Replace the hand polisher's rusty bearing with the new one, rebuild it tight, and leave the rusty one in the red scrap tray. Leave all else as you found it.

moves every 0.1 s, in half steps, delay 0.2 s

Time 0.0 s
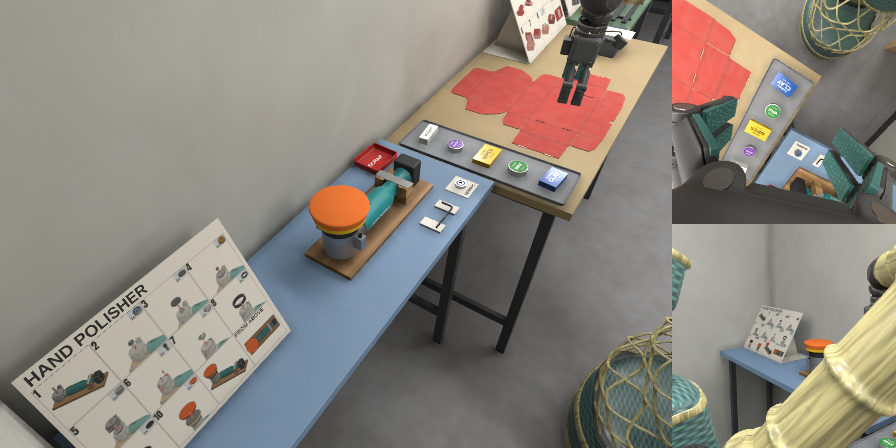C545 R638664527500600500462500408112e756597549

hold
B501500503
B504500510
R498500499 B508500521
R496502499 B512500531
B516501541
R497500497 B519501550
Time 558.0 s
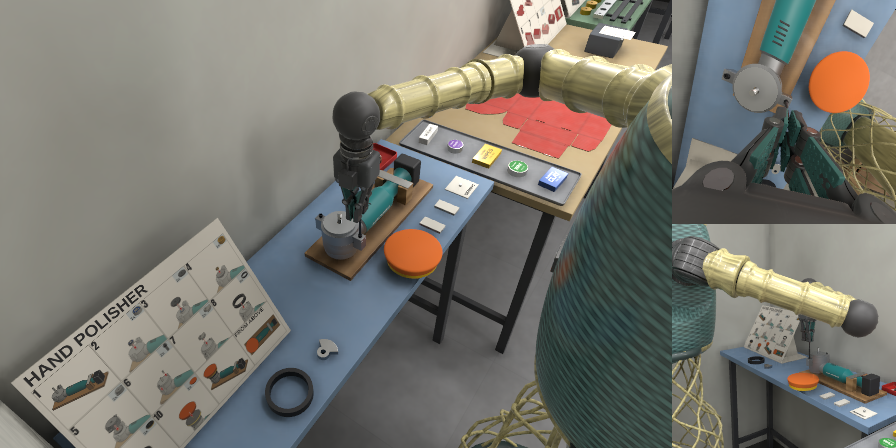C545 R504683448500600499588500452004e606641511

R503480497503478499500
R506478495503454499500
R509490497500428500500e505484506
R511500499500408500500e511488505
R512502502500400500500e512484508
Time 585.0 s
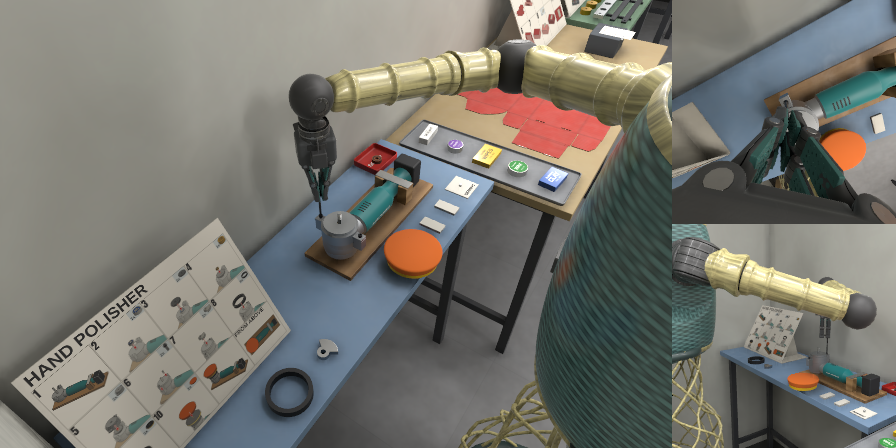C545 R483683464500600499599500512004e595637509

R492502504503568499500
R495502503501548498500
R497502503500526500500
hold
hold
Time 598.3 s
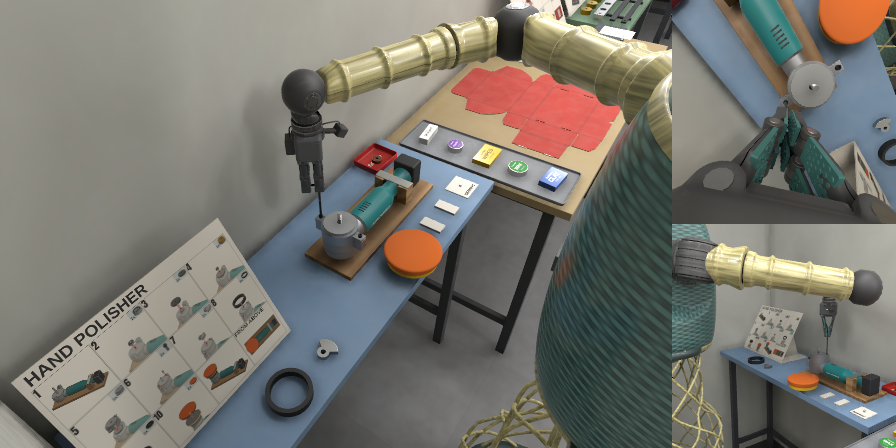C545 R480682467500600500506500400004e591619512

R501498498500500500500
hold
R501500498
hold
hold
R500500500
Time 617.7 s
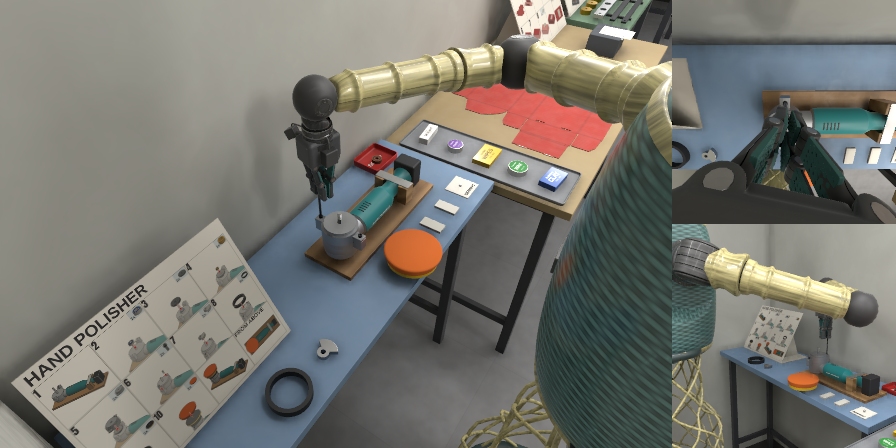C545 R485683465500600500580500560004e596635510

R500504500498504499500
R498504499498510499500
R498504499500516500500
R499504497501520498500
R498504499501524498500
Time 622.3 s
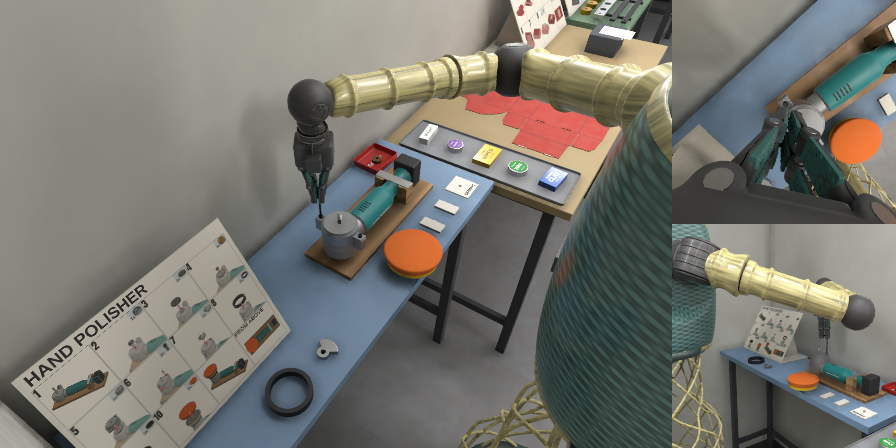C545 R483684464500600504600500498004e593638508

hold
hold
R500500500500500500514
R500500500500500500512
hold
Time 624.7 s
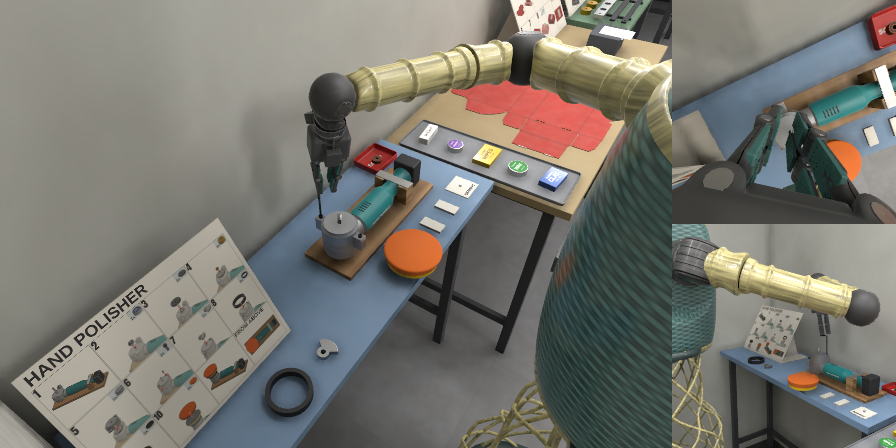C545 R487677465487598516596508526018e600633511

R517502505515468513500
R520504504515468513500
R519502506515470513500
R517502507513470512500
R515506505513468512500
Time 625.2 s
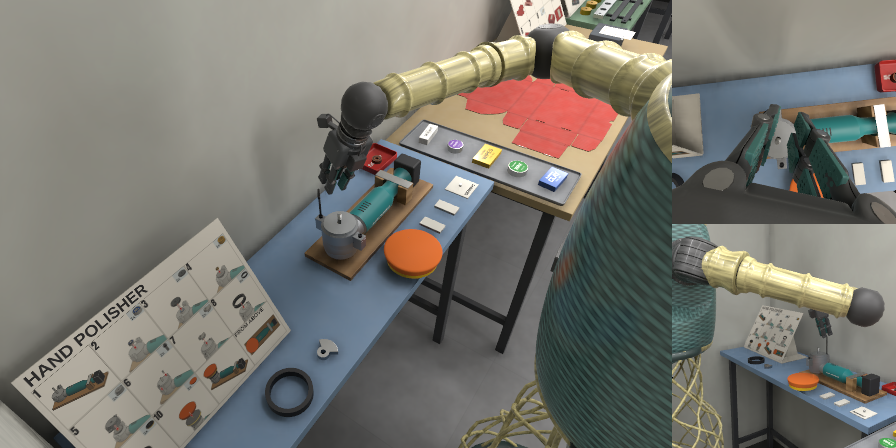C545 R492678467470593523583514555022e612631514

R513506504515468513500
R510506501515468513503e549502503
R506508500513468512500e548504500
R504508499513468512500e546502500
R503510499515468513495
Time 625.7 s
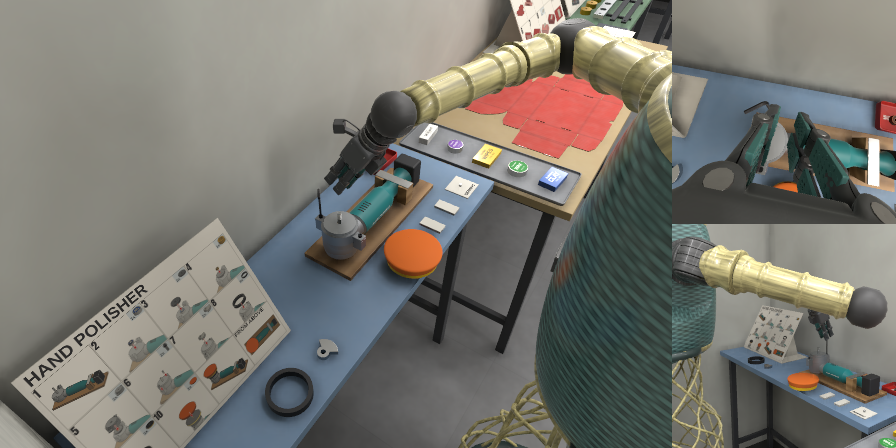C545 R496679468452585523561513578024e625630516

R501512498514468515500
R499512497512468514500
R499514497513468512500
R499514496515468513500
R501516496515468513500
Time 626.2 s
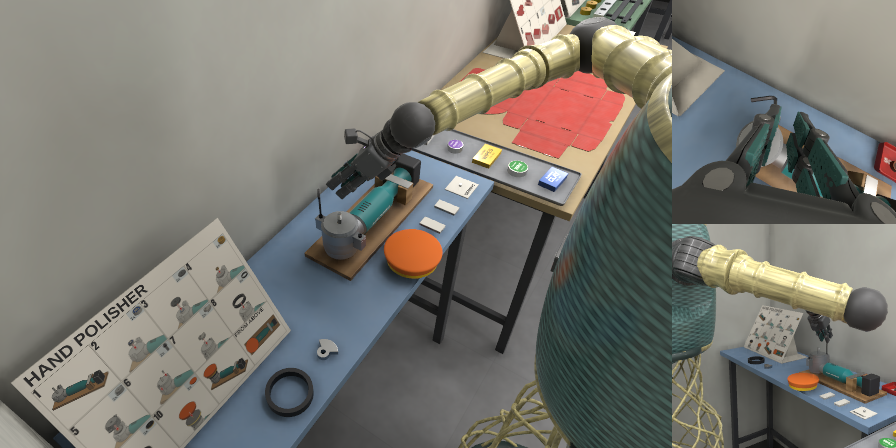C545 R496682468437576517534508594020e637630516

R499514496513470512500
R499514497513470512500
R495514496511472512500
R492516500506484508500e509510497
R489518501
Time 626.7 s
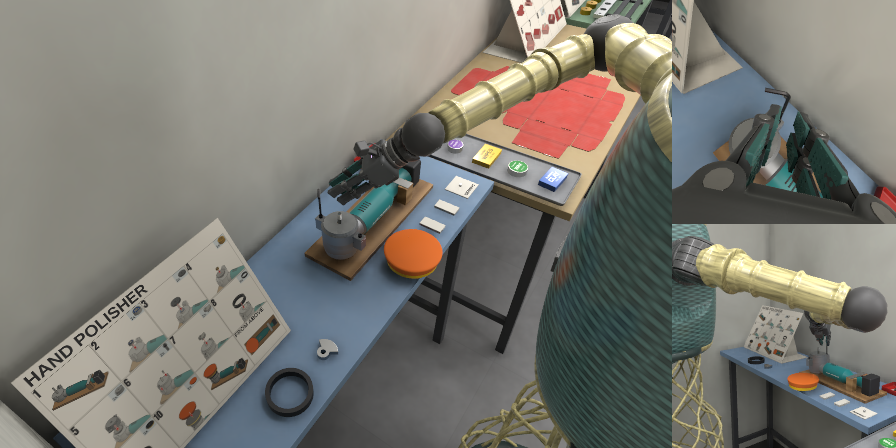C545 R496687467425566506505497600020e645628515

R487518500
R490514499500500500500
R494508498
hold
hold
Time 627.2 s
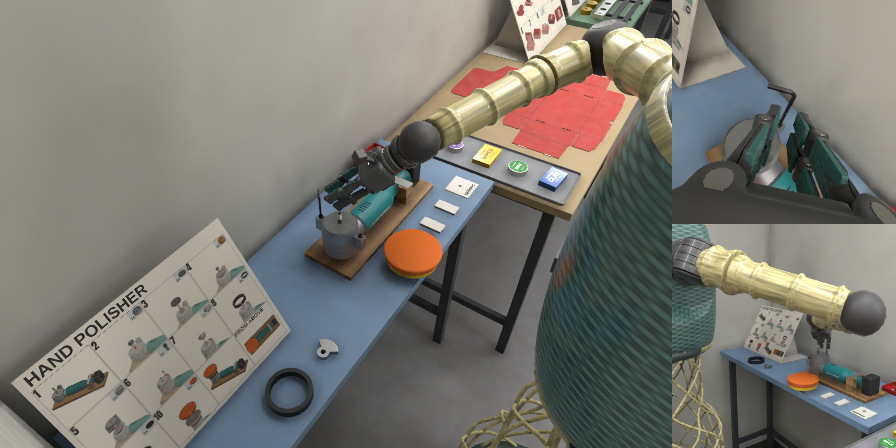C545 R493691467423564504501495600020e644631515

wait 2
R496502501500498500500
R491506501498494499503
R487514502496492499500
R484518503496490499500
R484516503498494499495
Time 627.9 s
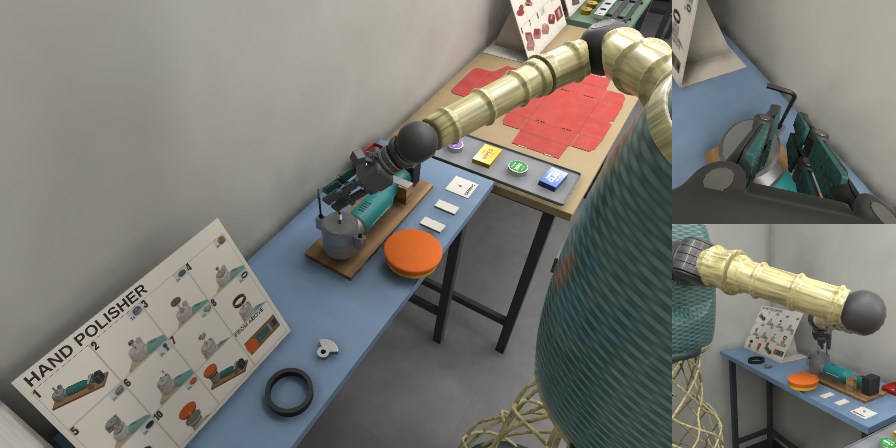C545 R492692467423564501498496600023e643631515

R485510500
R488508498
R492506500
R496502499
hold
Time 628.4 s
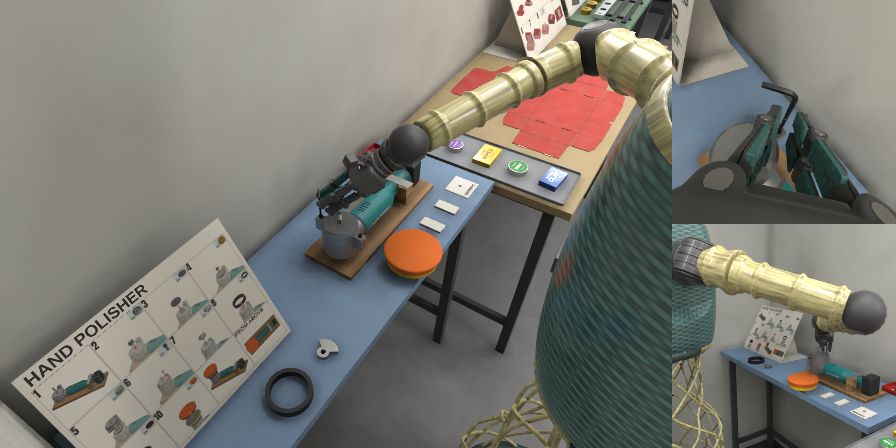C545 R488695468424565497495498600018e640631515

R499498497500500500482
hold
hold
R500500500
hold
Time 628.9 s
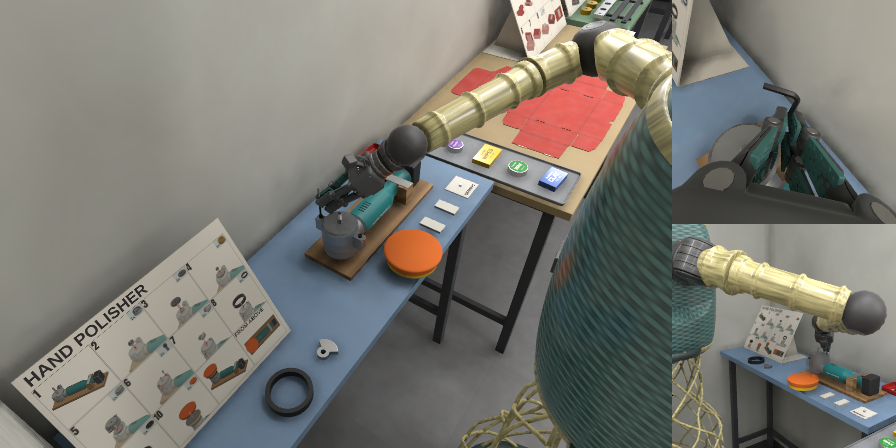C545 R488696468424565497495498600005e639631515

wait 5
R500498500
R500494500
R500490500
R501486498
R501476498
R501466498
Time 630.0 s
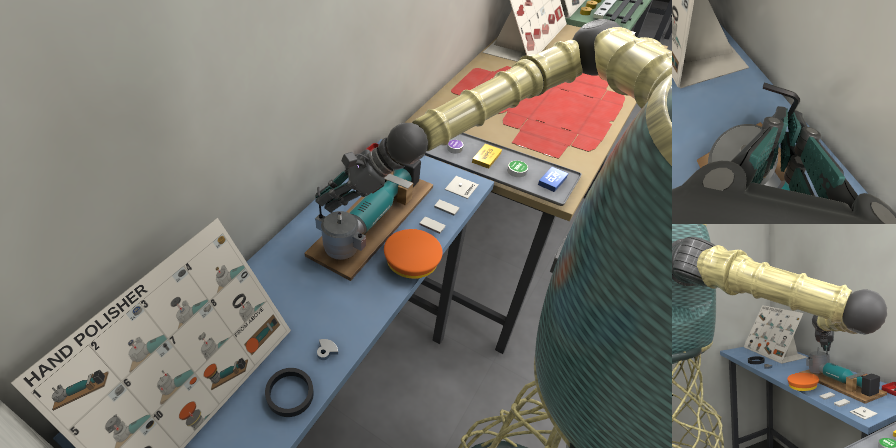C545 R488694468424565497495498600005e639631515

R504464499499500497500e508484502
R510468501495504496500
R522482505487512494500
R529492507480520490500
R536500507476524488500
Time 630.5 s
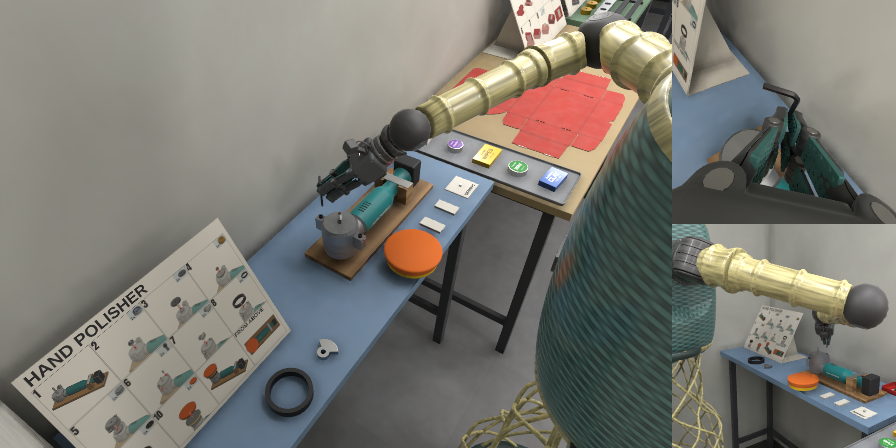C545 R489687468425566497496499600005e641627516

R536502505477524487500
R538504506477524487500
R537502508477524487500
R536504507477524487500
R536504507477524487500
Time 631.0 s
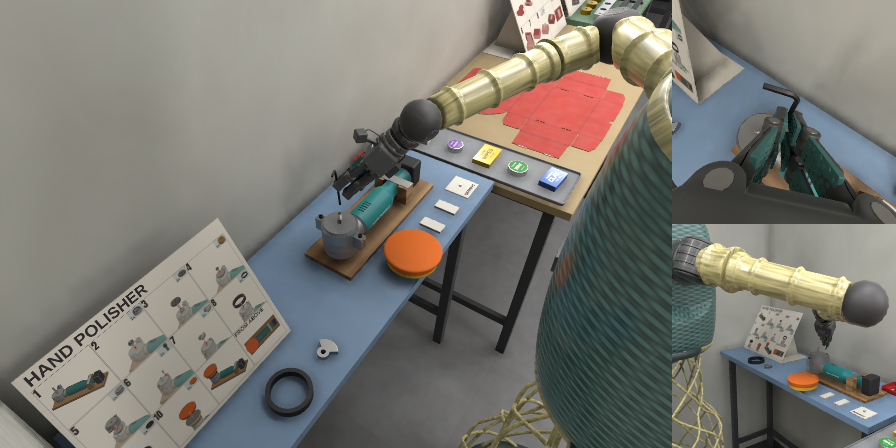C545 R499687470432573498520521596005e648625516

R536504505476524488500
R538502506477524487500
R539502508477524487500e529496494
R539502508477524487500
R539504510477524487500
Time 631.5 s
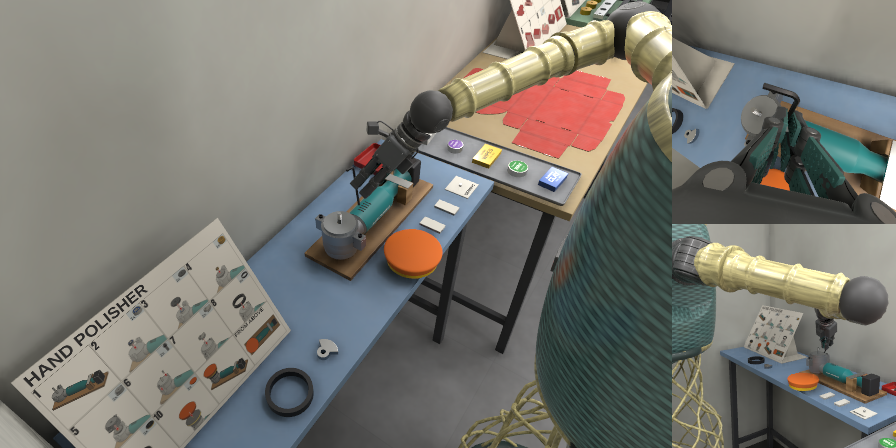C545 R509688472440580496542536584005e655622515

R537504509476524488500
R537504509476524488500
R537502508477524487500
R537502508477524487500
R537502508477524487500
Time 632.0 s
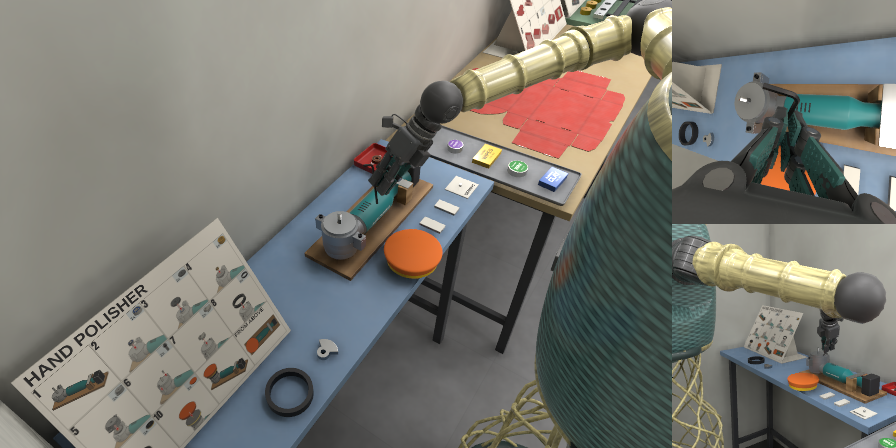C545 R520689475448585490565547560005e663619514

R537504508477524487500
R537506508477524487500
R535512509476524488500
R535516509476524488500
R535520509477524487500
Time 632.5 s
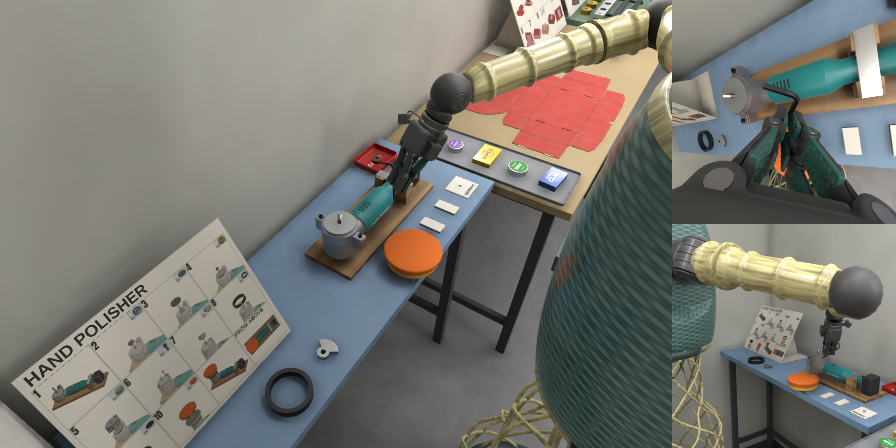C545 R530690477456588482582548532005e671616512

R534522511477524487500
R534522511477524487500
R532522510476524488500e524502491
R533522508476524488500
R534522511477524487500
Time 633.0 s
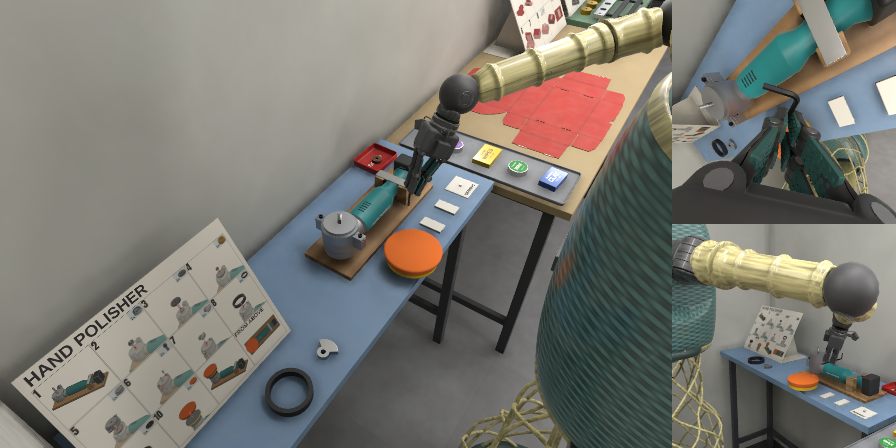C545 R540696480461588472591541502005e677614510

R534520511477524487500
R533520508477524487500
R533520508476524488500
R533520508476524488500
R535522509477524487500
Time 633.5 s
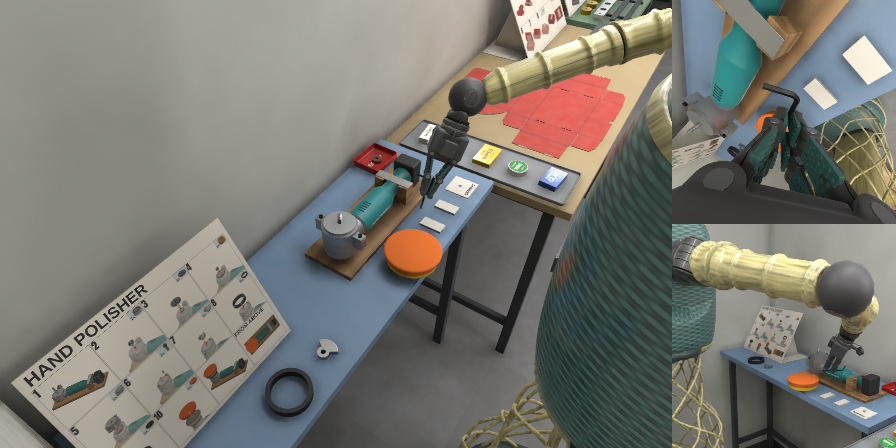C545 R549702483463585462592528473005e683613507

R535522509477524487500
R534522511476524488500
R532524510476522488500
R527526508480520490500
R519530506486516491500
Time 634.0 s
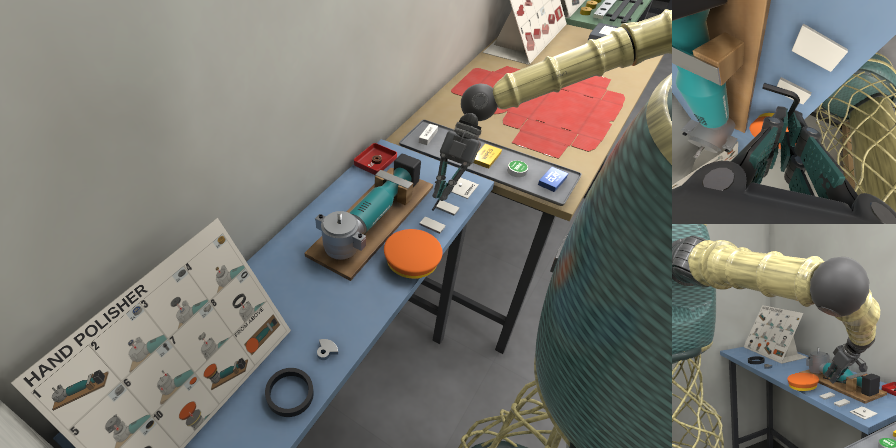C545 R558708486463579451585509449005e688612505

R511536504
R504538499
R501532498
R501522498
R501510498
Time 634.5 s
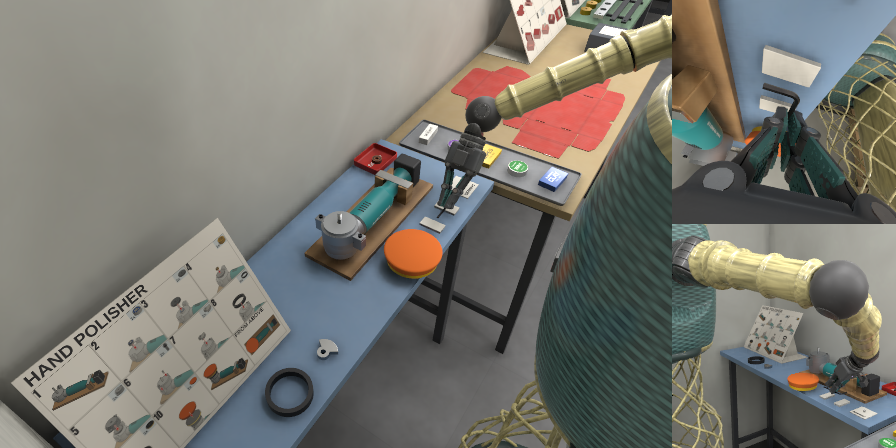C545 R562717487462576448581500441005e688613505

hold
hold
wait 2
R501504498
R499510497
R497516497
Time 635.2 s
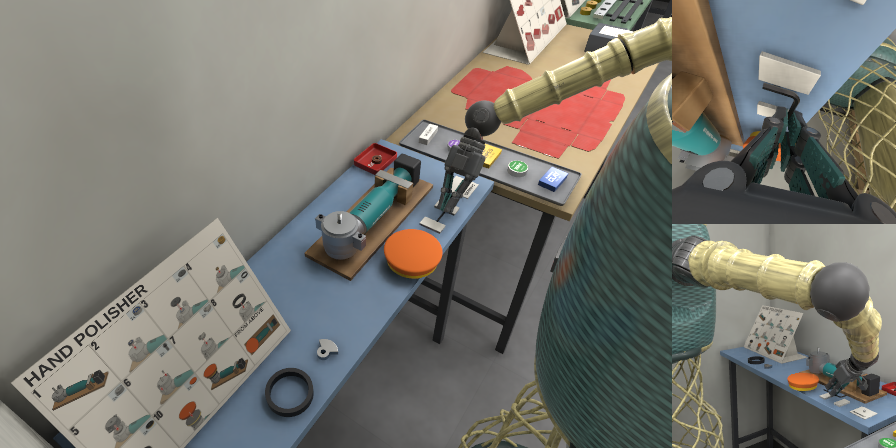C545 R562719487462577448581500441005e688614505

R498520499
R500516500
R500510500
R498506499
hold
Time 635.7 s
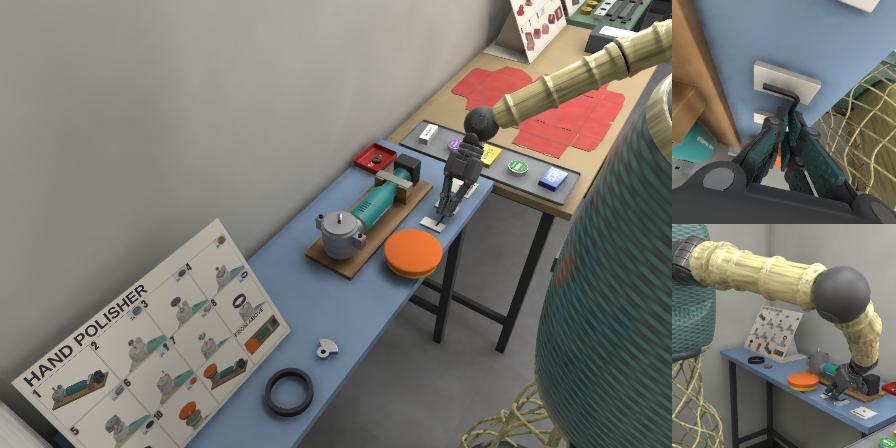C545 R562723487462577448581500441005e686616506

hold
R501500498
hold
hold
hold
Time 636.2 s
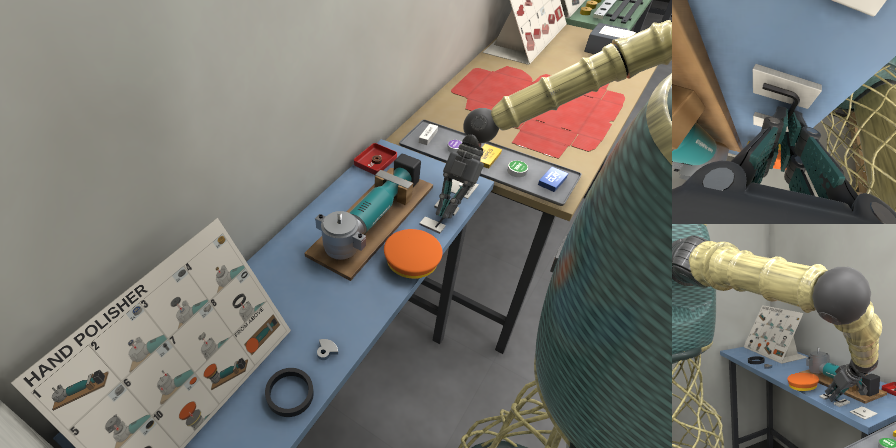C545 R562724487462577448581500441005e686616506

R498498499498500499514
R498498499498500499511
hold
hold
hold
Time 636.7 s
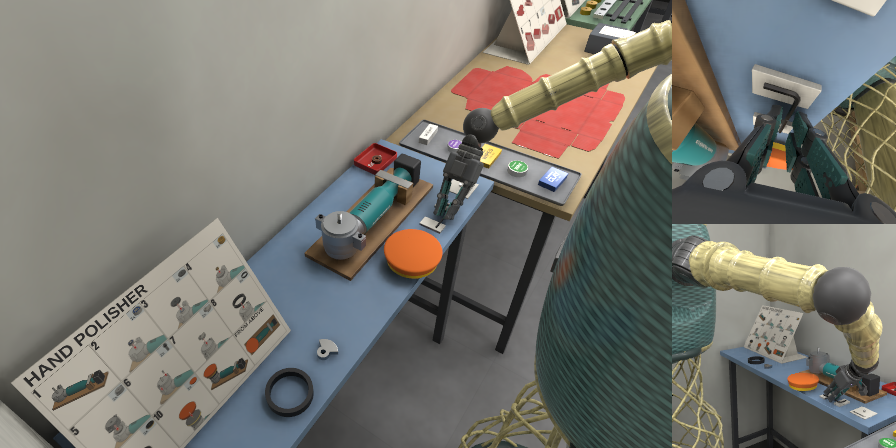C545 R562724487462576448581499441017e685616506

hold
hold
hold
R500498500
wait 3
R501492498
R501484498
R500476500
R500472500502500501504
R499470497503500497500
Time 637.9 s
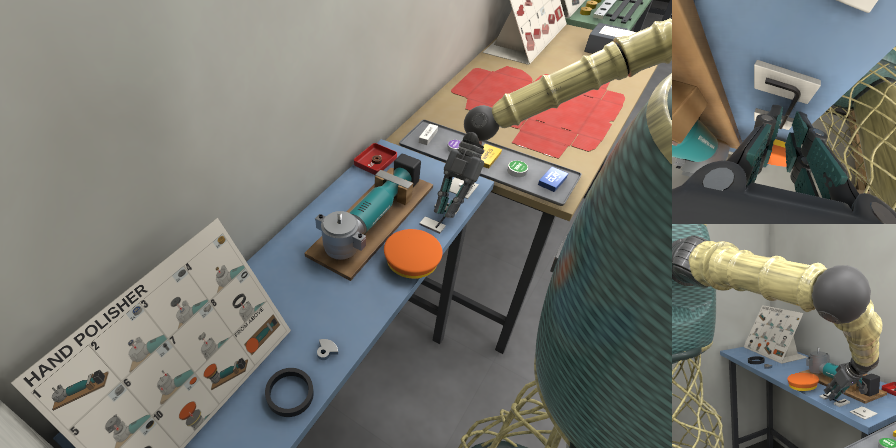C545 R562723487462576448581499441017e686616506

R496466492506498495504
R489464488513496492500
R486464485521494486504e492500504
R482462484524492484500
R484464483524492484504
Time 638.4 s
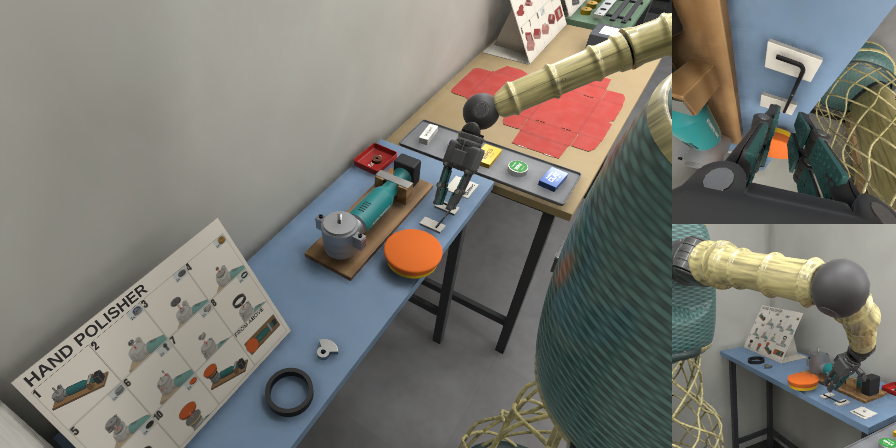C545 R561713486467582453582500442025e688612505

R483466482524494484500
R482472478524488484503
R473476466521462492500
R465480458519434500503e432526523
R461486450518418502500e423530524
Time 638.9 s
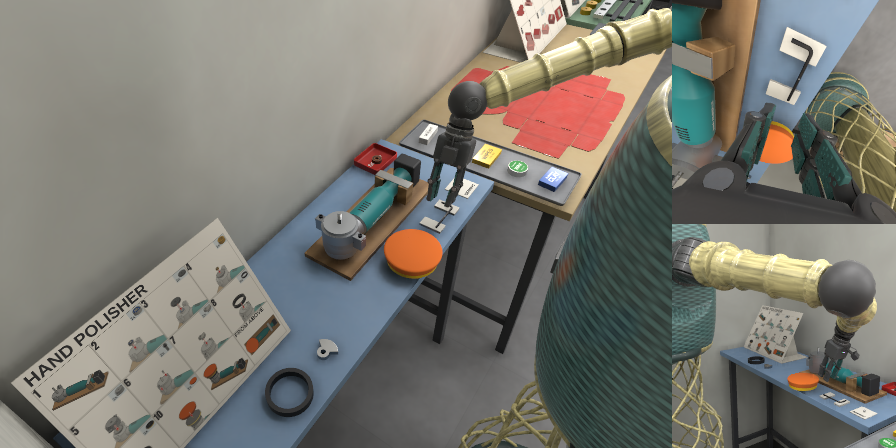C545 R556704481483594470588501452033e682613508

R462490446520416504503e418526522
R462490446520416504500e416524520
R460488446520418504503
R457488449518418503500
R457490449518418503500
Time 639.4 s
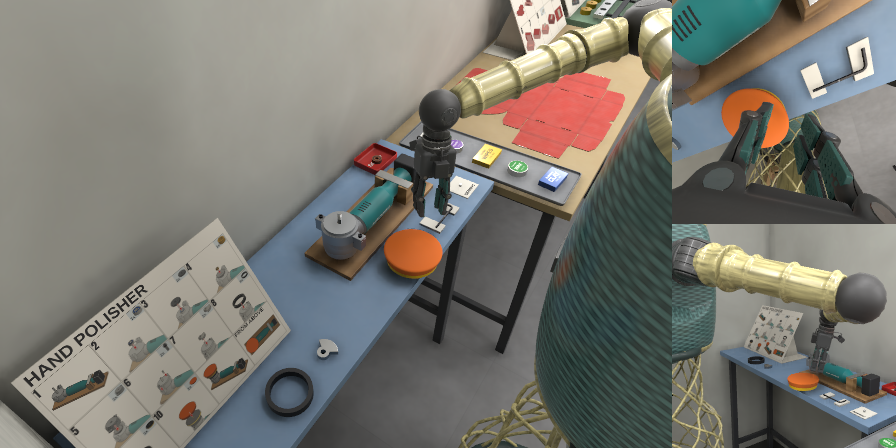C545 R547701469497598480598506518040e662620514

R455492448518416503503e407516509
R455494444513414504505e406518504
R454498440507412504500e411514502
R454502440503410503500e414510500
R452500439501410503500e413506498
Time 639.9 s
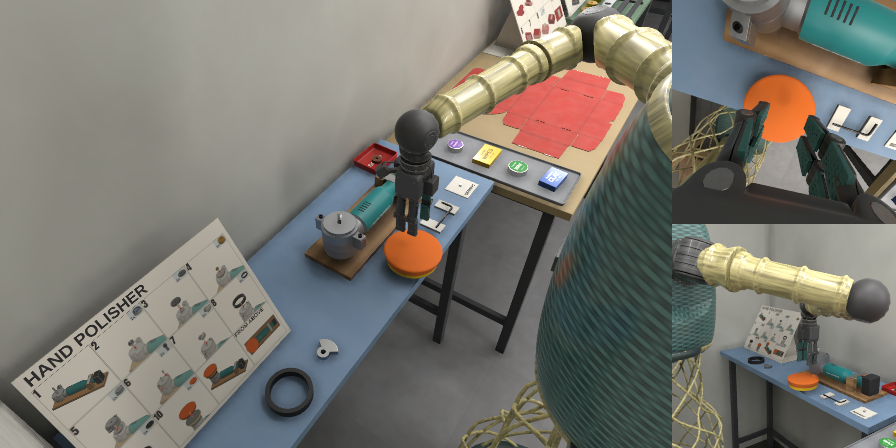C545 R535699453503600497549501587048e637624517

R452500439499408502504e412504493
R452502439497408501500e415502490
R452502439497408503500e416500486
R454502440499408504500e417498484
R455504438499408504504e417496483
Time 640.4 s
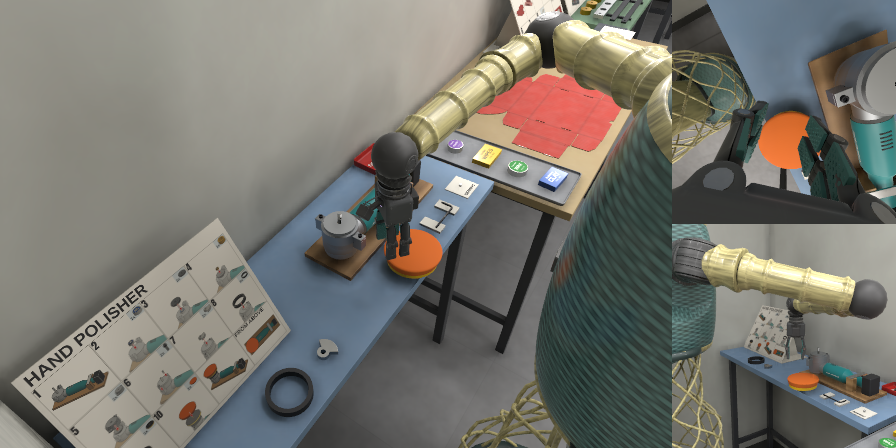C545 R522700437502600500466501594052e613626516

R453506437499408502500e412496479
R449508434499408502500e410496474
R450510432500408500500e409494469
R448508433500408500500e408490465
R449508429498408499500e409492463
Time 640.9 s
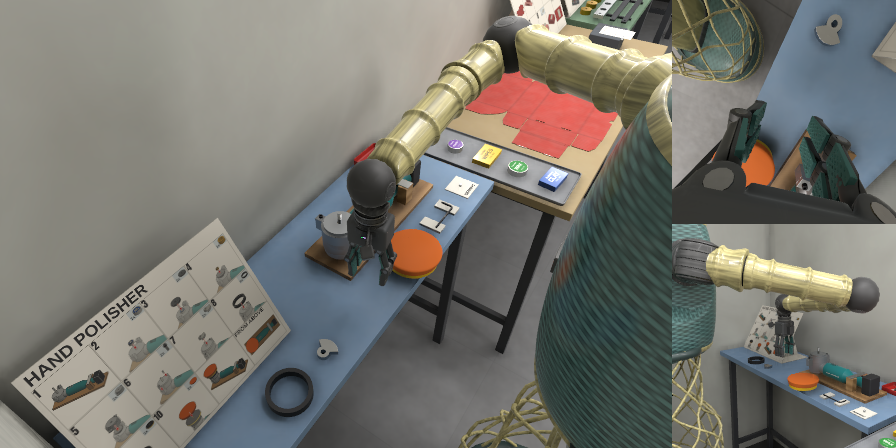C545 R509701420500600500406500534056e589625510

R449506429497408501503e412490460
R449508436499408502500e417488457
R452510439499410502500e424488455
R458518447499424502500e435496459
R465526458500442500500e450504466
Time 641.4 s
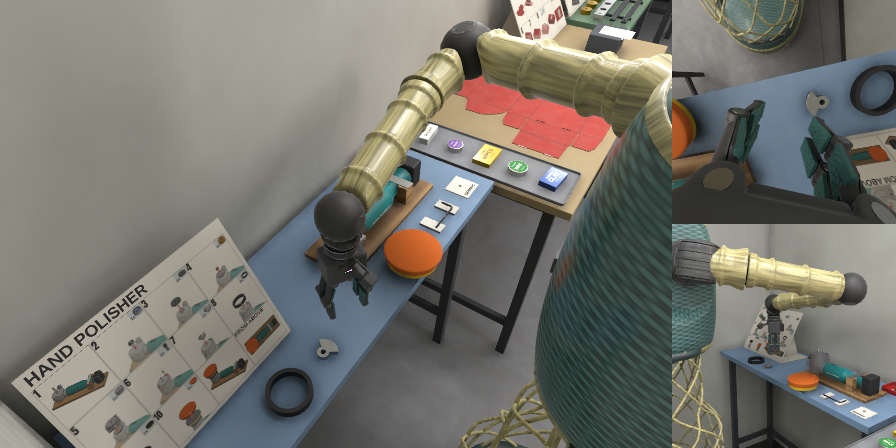C545 R495704402501600500413501451059e564622499

R477532472500466500500
R485534481499484502500
R492538485499492502504
R494536486500494500500
R495532490500496500500
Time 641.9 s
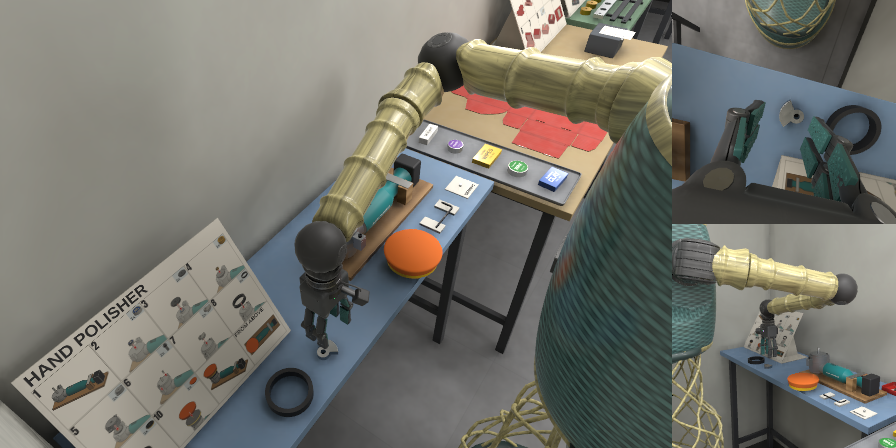C545 R488711393500600500438500422059e552623491

R495524494499498502497
R497512497
hold
hold
hold
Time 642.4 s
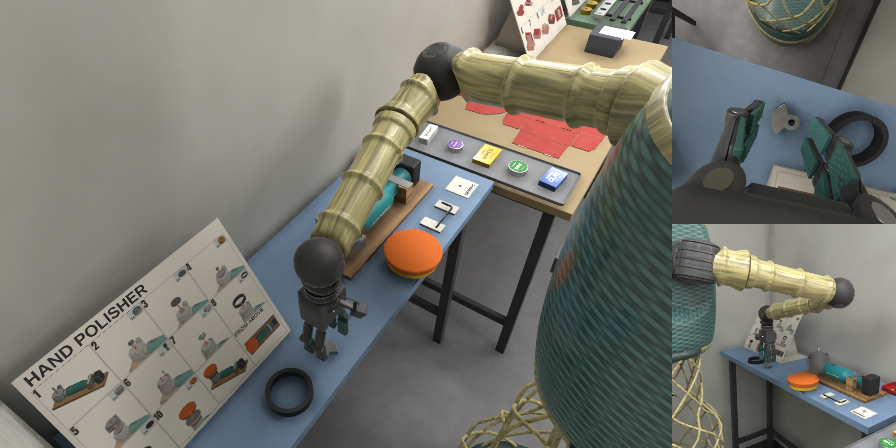C545 R486718391500600500440500420060e549627488

hold
R500504500e503510499
R501510498500500500503
R501518498
R498524499500500500494
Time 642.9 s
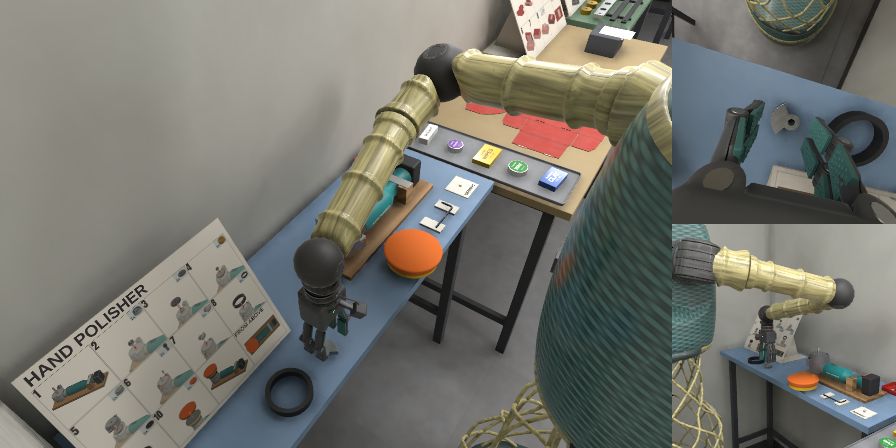C545 R486719391500600500440500420060e550628488

R496528499
R497526497500500500495
R499520497
R500514500
R499508502
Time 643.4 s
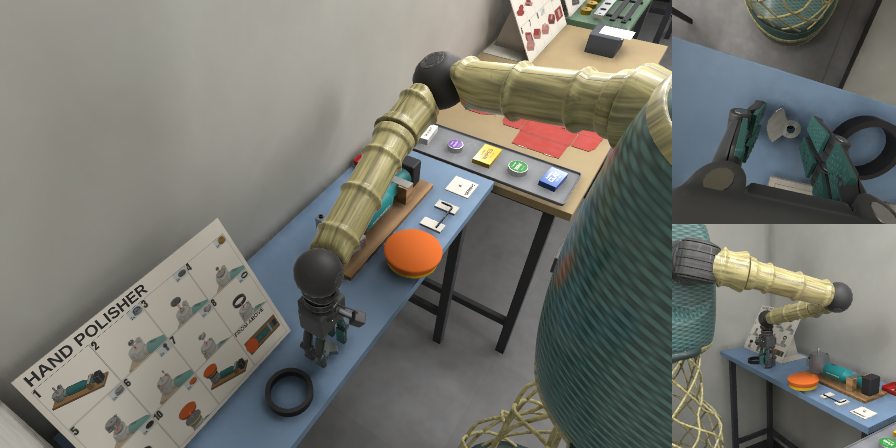C545 R486725390500600500440500420056e549631486

hold
hold
R501500498500500500460
R501500498500500500460
R500500500500500500460
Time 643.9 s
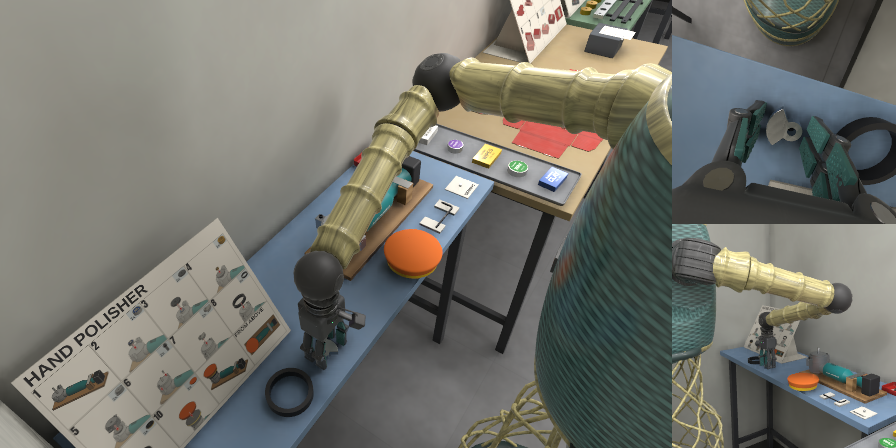C545 R486727391500600500440500420056e549632486

R500500500500500500460
hold
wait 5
R500488500
R500476500e503492505
R499460502e504484508
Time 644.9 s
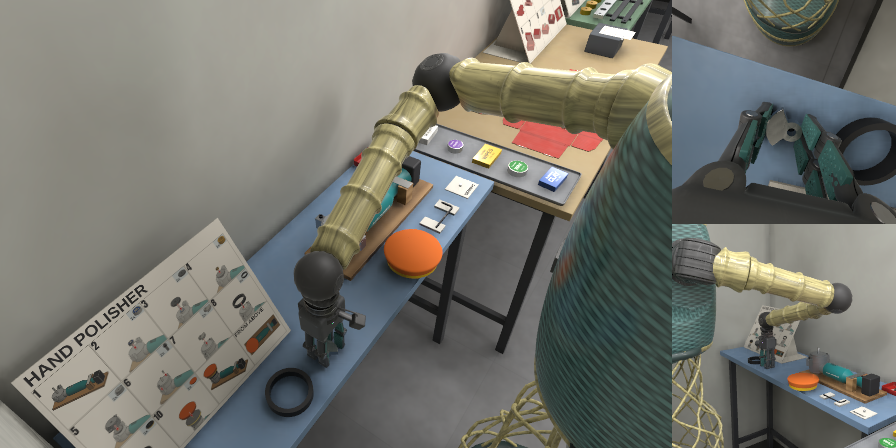C545 R486727391500600500440500420040e549632486

R500450506e505474512
R502438520e512462521
R508434536e524456531
R509428551e536450539
R510426562e544448541
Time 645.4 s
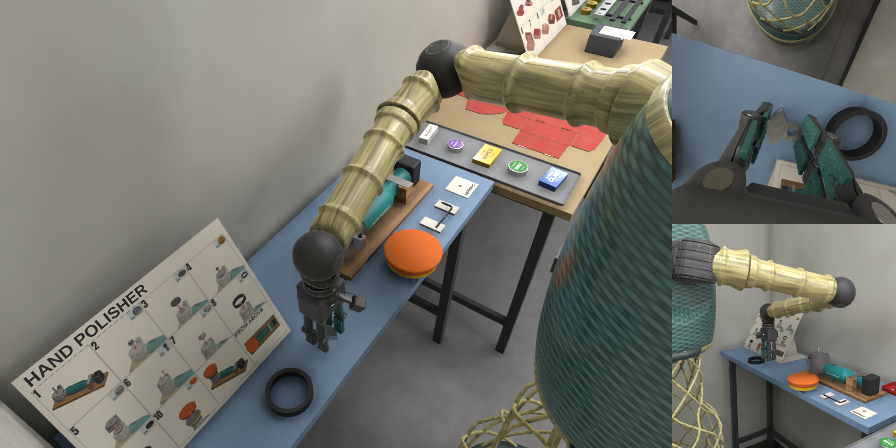C545 R486714394500600500440500420040e551626489

R511422566e550446543
R514428569e554450542
R513442578e560458542
R514458590e567466540
R511474598e573476540
